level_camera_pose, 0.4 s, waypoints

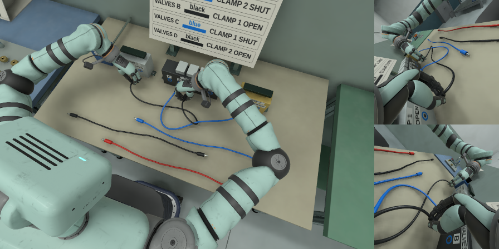R -12 632 359, 0 100 0, -94 0 35, 8, tips 11 29 104, 19 50 105, 5 50 105. L -220 632 439, 0 100 0, -94 0 35, 8, tips 12 -28 105, 20 -49 105, 7 -49 105. Base. Camera 687, 0 93 37, 100 0 0
R497658340500600500406500535008t500500500i500500500m500500500 L445658360500600500406500535008t500500500i500500500m500500500 B500500500

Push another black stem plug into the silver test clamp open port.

R496661341500600500406500535000t503522491i499490496m500488494 L445661360500600500406500535000t503476490i498510496m498512494
